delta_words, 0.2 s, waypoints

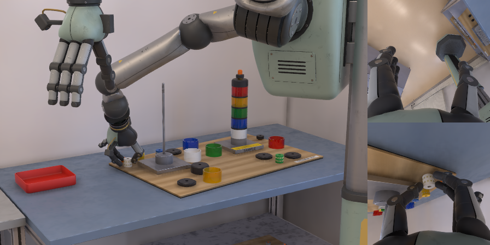R -178 572 1842, 9 84 53, -94 -10 31, 23, tips 0 -20 145, 23 17 146, 0 21 146, -23 101 131. L -170 203 1068, 0 100 0, 40 0 92, 126, tips 0 76 145, 23 -74 147, 0 -74 147, -23 -74 147. Base. Camera 608, 0 24 97, 100 0 0

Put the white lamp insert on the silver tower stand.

R right 0 close 16t500508497i500496499m500493498r500493506 L right 0 tipaway 0 B500500500
